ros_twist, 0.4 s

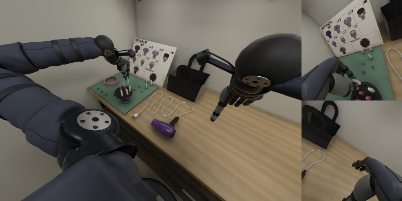R 434 76 235, 0 0 -100, 100 0 0, 96, tips 15 -12 123, 21 106 124, 4 106 125, -13 107 122, -28 104 102. L 337 548 178, 0 0 -100, -80 -60 0, 0, tips 15 -37 124, 17 -56 126, 7 -45 63, -10 -42 56, -22 -42 51. Base. Head 49 44. Camera 103 62 495, 47 54 -70, 76 -65 0

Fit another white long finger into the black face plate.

right_twist: {linear: {x: 0.000, y: 0.000, z: 0.000}, angular: {x: 0.00, y: 0.00, z: 0.00}}
right_gripper: {position: 0.096}
right_thumb: {thumb_x: 0.000, thumb_y: 0.000, thumb_z: 0.000}
right_index: {index_x: 0.000, index_y: 0.000, index_z: 0.000}
right_middle: {middle_x: 0.000, middle_y: 0.000, middle_z: 0.000}
right_ring: {ring_x: 0.000, ring_y: 0.000, ring_z: 0.000}
right_little: {little_x: 0.000, little_y: 0.000, little_z: 0.000}
left_twist: {linear: {x: -0.004, y: 0.001, z: -0.061}, angular: {x: 0.00, y: 0.00, z: 0.00}}
left_gripper: {position: 0.000}
left_thumb: {thumb_x: 0.003, thumb_y: -0.001, thumb_z: 0.000}
left_index: {index_x: 0.000, index_y: 0.000, index_z: 0.000}
left_middle: {middle_x: 0.000, middle_y: 0.000, middle_z: 0.000}
left_ring: {ring_x: 0.000, ring_y: 0.000, ring_z: 0.000}
left_little: {little_x: 0.000, little_y: 0.000, little_z: 0.000}
cmd_vel: {linear: {x: 0.000, y: 0.000}, angular: {z: 0.000}}
head: {pan: 0.00, tilt: 0.00}
